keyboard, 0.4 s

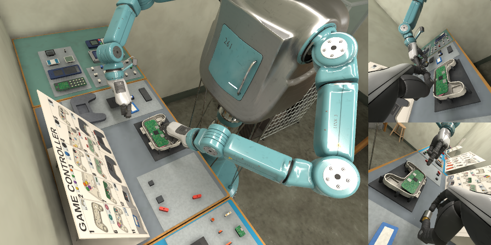R -118 702 618, 2 100 0, 38 -1 -92, 12, tips 18 27 107, 18 65 108, 6 45 63. L 63 671 477, -13 98 14, 79 19 -59, 0, tips 33 -78 95, 29 -110 122, 5 -40 64. Base. Camera 756, 12 76 64, 99 -15 0

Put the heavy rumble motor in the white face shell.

R> d48 s21 e20 l3 x12 L> d8 r5 s21 k1 q10 l3
